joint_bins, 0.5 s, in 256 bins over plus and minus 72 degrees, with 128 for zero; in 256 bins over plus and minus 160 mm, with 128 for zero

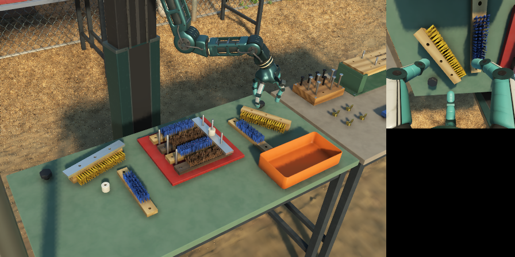R joints -34 14 87 8 -62 165, 447 256 130, 1 -2 -100, -69 -73 1, 95, tips 0 -56 153, 48 28 153, -49 28 153. Torso joints 835. Base. Camera 1287 -924 1044, -58 54 -61, 66 75 4

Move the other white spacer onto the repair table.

151 108 156 130 120 127 90 128 143 128 115 121 128 141 121 128 128 128 128 128
